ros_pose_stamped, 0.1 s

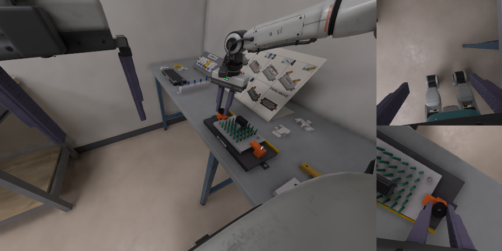R 494 -375 69, 0 0 -100, 93 37 0, 29. L 371 31 248, 0 0 -100, 0 -100 0, 128. Base. Head -26 43. Camera 145 -36 404, 66 -32 -68, -44 -90 0
right_pose: {position: {x: 0.4943, y: -0.3750, z: 0.0687}, orientation: {x: 0.560, y: 0.829, z: 0.000, w: 0.003}}
right_gripper: {position: 0.0293}
left_pose: {position: {x: 0.3712, y: 0.0308, z: 0.2482}, orientation: {x: 1.000, y: 0.002, z: 0.000, w: 0.001}}
left_gripper: {position: 0.1280}
base: {forward: 0.0000, left: 0.0000, turn_left: 0.000}
head: {pan: -0.450, tilt: 0.749}

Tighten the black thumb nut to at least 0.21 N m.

right_pose: {position: {x: 0.4934, y: -0.3745, z: 0.0687}, orientation: {x: 0.726, y: 0.688, z: -0.001, w: 0.002}}
right_gripper: {position: 0.0264}
left_pose: {position: {x: 0.3710, y: 0.0306, z: 0.2485}, orientation: {x: 1.000, y: 0.002, z: 0.000, w: 0.001}}
head: {pan: -0.448, tilt: 0.749}
